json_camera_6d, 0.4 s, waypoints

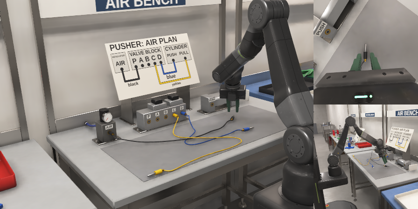R 348 20 1632, 14 79 59, 96 4 -28, 26. Base. Camera 583, -5 -95 -30
{"arm": {"position": [0.348, 0.020, 1.632], "rotation": [0.250, -0.607, 0.754, 0.958, 0.042, -0.284], "gripper": 0.026}, "base": [0.000, 0.000, 0.000]}

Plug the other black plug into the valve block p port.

{"arm": {"position": [0.346, 0.059, 1.642], "rotation": [0.362, -0.602, 0.711, 0.913, 0.077, -0.400], "gripper": 0.026}, "base": [0.000, 0.000, 0.000]}
